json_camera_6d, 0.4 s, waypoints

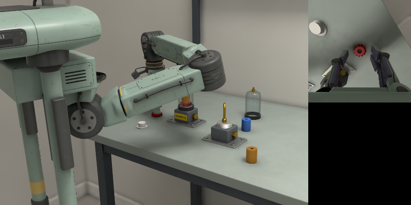R 9 14 1525, 5 95 30, -9 -30 95, 62. Base. Camera 511, -4 -95 -30
{"arm": {"position": [0.009, 0.014, 1.525], "rotation": [-0.995, 0.074, -0.066, -0.085, -0.299, 0.951], "gripper": 0.062}, "base": [0.000, 0.000, 0.000]}

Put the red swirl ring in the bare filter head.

{"arm": {"position": [0.010, 0.032, 1.530], "rotation": [-0.995, 0.073, -0.066, -0.085, -0.300, 0.950], "gripper": 0.062}, "base": [0.000, 0.000, 0.000]}
